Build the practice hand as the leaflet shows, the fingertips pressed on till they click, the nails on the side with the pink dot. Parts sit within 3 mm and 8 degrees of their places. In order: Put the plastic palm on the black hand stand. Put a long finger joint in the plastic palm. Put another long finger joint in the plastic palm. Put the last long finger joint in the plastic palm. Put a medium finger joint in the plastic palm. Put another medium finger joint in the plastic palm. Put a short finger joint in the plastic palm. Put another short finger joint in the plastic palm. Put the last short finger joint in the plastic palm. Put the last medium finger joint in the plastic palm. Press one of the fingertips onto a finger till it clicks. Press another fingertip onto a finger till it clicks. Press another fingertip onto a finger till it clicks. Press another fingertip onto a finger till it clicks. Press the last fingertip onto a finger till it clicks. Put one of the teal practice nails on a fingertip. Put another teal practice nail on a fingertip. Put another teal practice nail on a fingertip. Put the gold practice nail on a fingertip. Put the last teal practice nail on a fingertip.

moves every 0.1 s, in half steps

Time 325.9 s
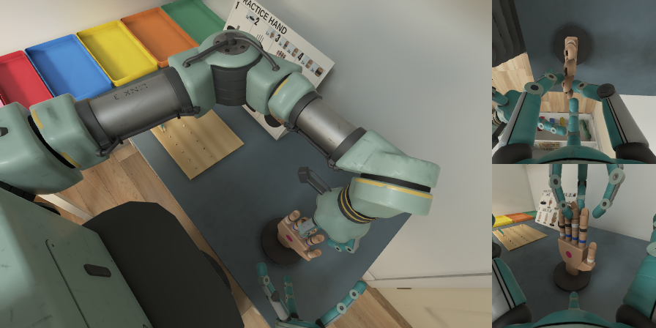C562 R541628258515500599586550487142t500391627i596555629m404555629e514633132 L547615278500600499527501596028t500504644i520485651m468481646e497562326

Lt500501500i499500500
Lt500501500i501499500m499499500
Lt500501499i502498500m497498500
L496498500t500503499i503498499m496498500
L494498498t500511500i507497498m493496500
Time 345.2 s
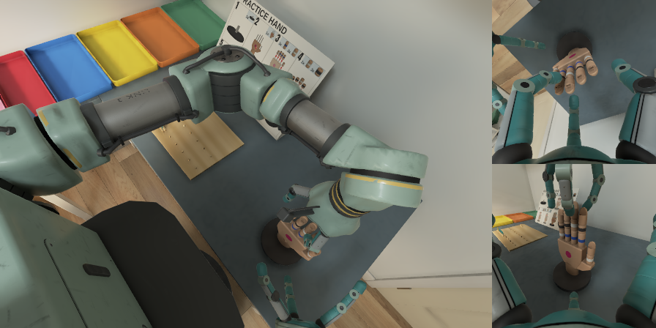C562 R541628258515500599586550487142t500391627i596555629m404555629e515633132 L544614279500600500433500575070t500569647i526485646m474485647e496569328

hold
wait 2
Li496503501m504502501
hold
Lm504502501
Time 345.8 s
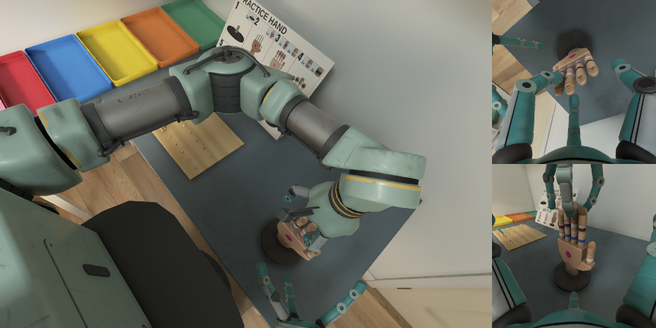C562 R541628258515500599586550487142t500391627i596555629m404555629e515633132 L544615279500600500433500575067t500569647i524486647m476486647e496569328

Li496502501m504502501
Li496502501m504502501
Li495503500m505503500
Li494503499m506504499
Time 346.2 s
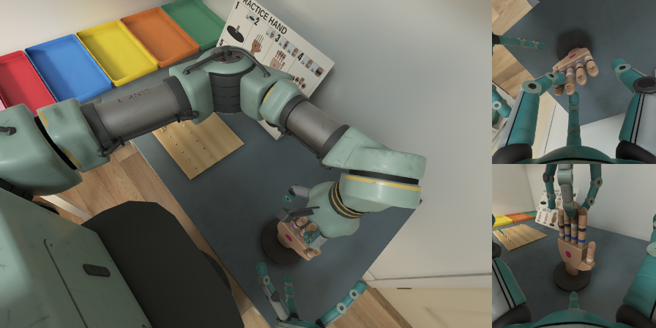C562 R541628258515500599586550487142t500391627i596555629m404555629e515633132 L544615279500600500433500575060t500569647i519489648m481489648e496569328

Li494504498m507504498
Li494504498m506504498
Li496503499m504502499
Li494503499m505503499
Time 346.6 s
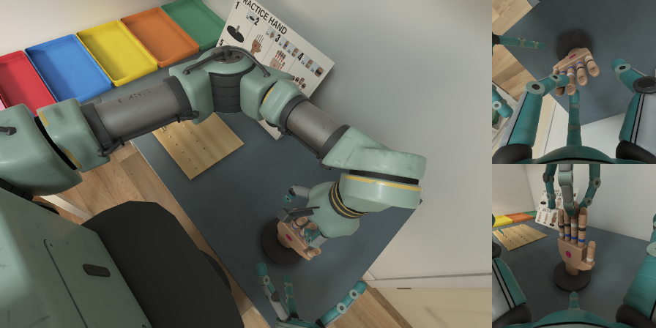C562 R541628258515500599586550487142t500391627i596555629m404555629e515633132 L544615279500600500433500575052t500569647i515492647m485492647e496569328

Lm507502498
L496498502i493502499m507502498
Li491502497m509502497
Li489502496m510502496
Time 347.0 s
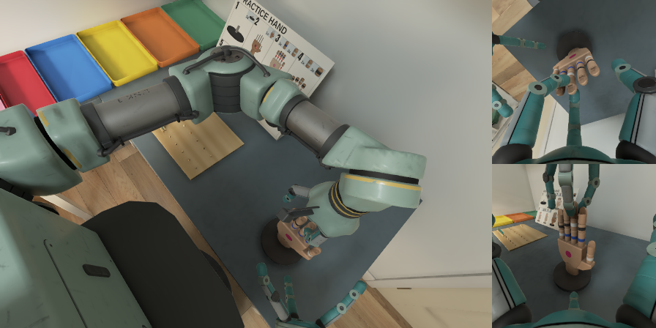C562 R541628258515500599586550487142t500391627i596555629m404555629e515633132 L544614279500600500433500575051t500569647i514493648m486493648e495569328

Li489501496m511501496
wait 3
L496496500
L496494500
hold
L498492500
L498492500
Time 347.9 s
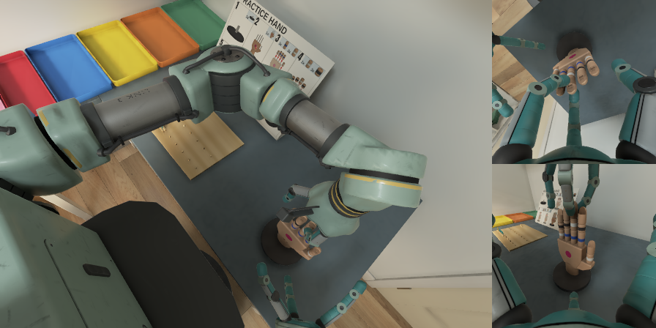C562 R541628258515500599586550487142t500391627i596555629m404555629e515633132 L544614279500600500433500575051t500569647i514492648m486493648e495569328

L498492500
L496492498
L496492498
hold
